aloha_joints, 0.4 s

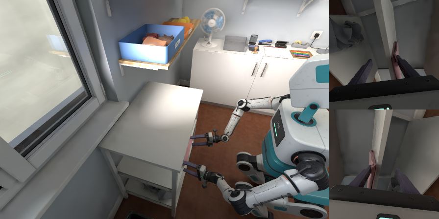R joints 51 30 -114 78 -50 -56 45, 585 -128 434, 94 25 -24, -23 -6 -97, 84. L joints 53 26 -117 76 -45 -59 45, 591 117 434, 95 -22 -24, 23 -6 97, 85. Torso joints 74. Base. Camera 485 739 1545, 28 -70 -66, -94 -35 -2
[0.920, 0.457, -2.042, 1.331, -0.787, -1.032, 0.779, 0.66, 0.886, 0.524, -1.990, 1.358, -0.880, -0.973, 0.789, 0.66, 0.074, 0.000, 0.000, 0.000]

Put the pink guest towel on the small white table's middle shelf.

[0.908, 0.470, -2.043, 1.363, -0.792, -1.054, 0.765, 0.66, 0.881, 0.530, -1.990, 1.372, -0.881, -0.981, 0.782, 0.66, 0.074, 0.000, 0.000, 0.000]
